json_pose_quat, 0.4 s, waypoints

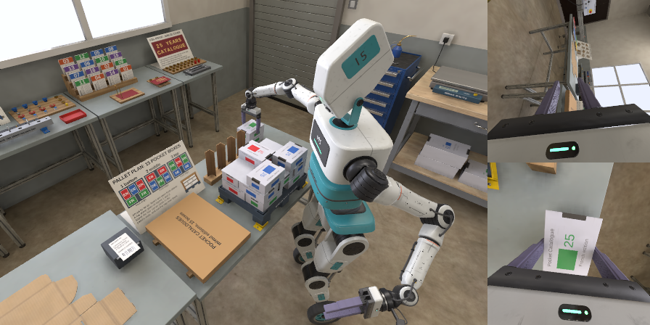R 338 -731 94, 0 0 -100, 70 -71 0, 111. L 200 490 155, 98 6 -18, 18 1 98, 46. Base. Camera 506 863 1122, -6 -77 -64, -100 8 0
{"right": {"position": [0.338, -0.731, 0.094], "rotation": [0.001, -0.926, -0.378, 0.000], "gripper": 0.111}, "left": {"position": [0.200, 0.490, 0.155], "rotation": [0.440, 0.526, 0.557, 0.467], "gripper": 0.046}, "base": [0.000, 0.000, 0.000]}

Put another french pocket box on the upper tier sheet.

{"right": {"position": [0.338, -0.730, 0.111], "gripper": 0.101}}
